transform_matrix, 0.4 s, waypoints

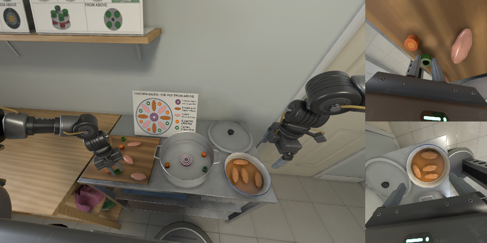R 439 -319 226, 0 0 -100, -100 2 0, 110. L 372 377 40, -19 -15 -97, 65 -76 0, 26. Base. Camera 132 9 665, 71 7 -70, 10 -99 0
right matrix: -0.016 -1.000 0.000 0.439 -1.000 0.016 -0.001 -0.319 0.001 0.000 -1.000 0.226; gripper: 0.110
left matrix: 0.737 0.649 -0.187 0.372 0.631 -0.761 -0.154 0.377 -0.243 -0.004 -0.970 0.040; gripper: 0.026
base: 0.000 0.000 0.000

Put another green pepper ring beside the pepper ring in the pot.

right matrix: -0.016 -1.000 0.001 0.439 -1.000 0.016 0.000 -0.320 0.000 -0.001 -1.000 0.226
left matrix: 0.736 0.651 -0.185 0.373 0.632 -0.759 -0.155 0.322 -0.241 -0.003 -0.970 0.090; gripper: 0.019
base: 0.000 0.000 0.001
